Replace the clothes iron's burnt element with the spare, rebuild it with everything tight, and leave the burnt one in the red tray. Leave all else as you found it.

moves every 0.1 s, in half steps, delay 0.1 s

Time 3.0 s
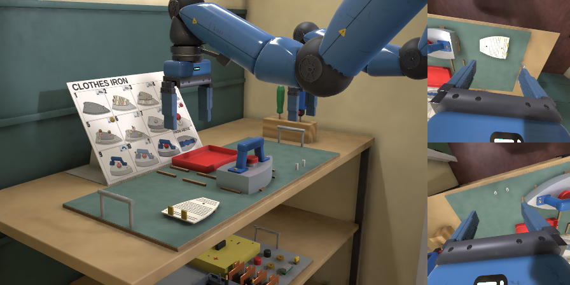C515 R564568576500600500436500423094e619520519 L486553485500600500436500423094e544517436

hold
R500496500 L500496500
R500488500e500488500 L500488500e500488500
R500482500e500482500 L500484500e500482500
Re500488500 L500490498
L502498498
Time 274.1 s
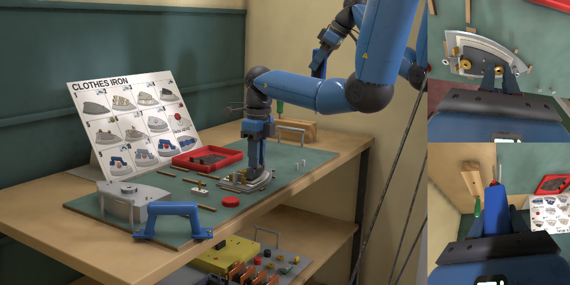C515 R583537633455586522456500410046e648535569 L529595548500600500564500577021e580534486

hold
L500500500500492500500
L502498500500452500500
L502498500500410500500
L500500498500392500500
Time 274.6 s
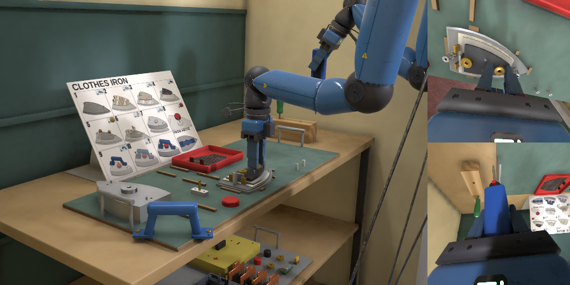C515 R582537633455587522456500410046e647535569 L529595548500600500535500594028e580534486

L500500498500390500500
L500498500500390500500
L500498500500390500500
L500500500500390500500
L502500500500388500500
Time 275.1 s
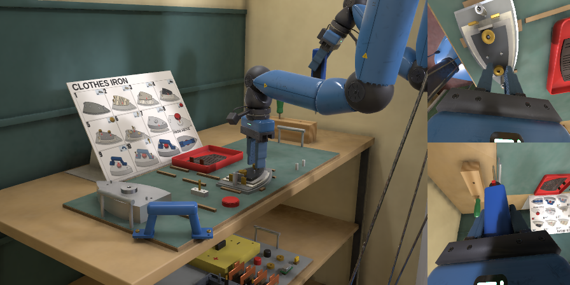C515 R582537633455586522456500410046e647535569 L529595548500600500435500576028e580534486

L502498500498388500500
L500498500500390500500
L500500500500390500500
L500500498500388500500
L500500498500388500500
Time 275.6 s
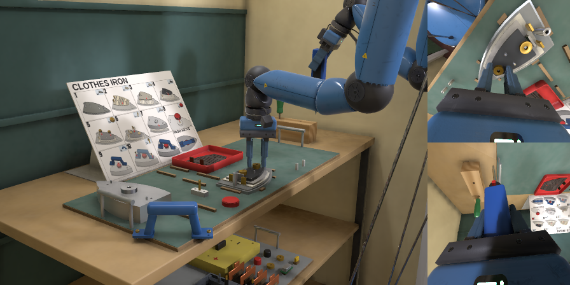C515 R583537633455586522456500410046e648535569 L529595548500600500402500480028e580534486

L500498500500390500500
L500498500500390500500
L500498500500388500500
L500500500500390500500
L500500500500390500500
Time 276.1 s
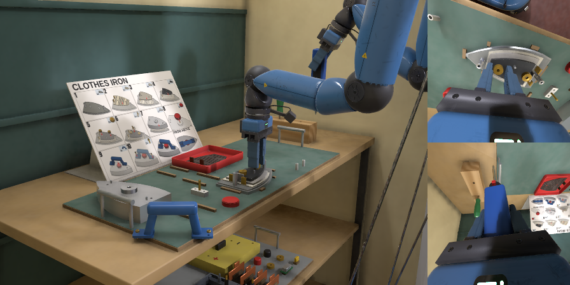C515 R583537633455586522456500410046e647535569 L529595548500600500459500409028e580534486

L500500500502388500500
L500498500502388500500
L500500500500390500500
L500500500500390500500
L500500500500390500500
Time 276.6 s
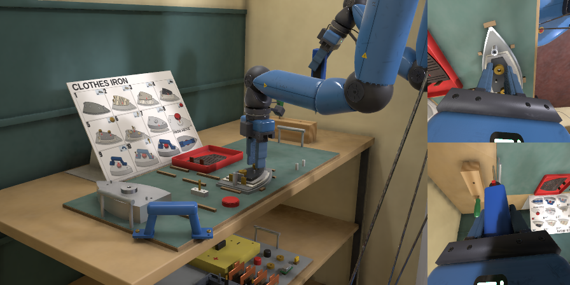C515 R583537633455586522456500410046e648535569 L529596548500600500568500427028e580534486

L500498498500388500500
L502498498500388500500
L502500498500390500472
L502500500500390500500
L500498500500396500500
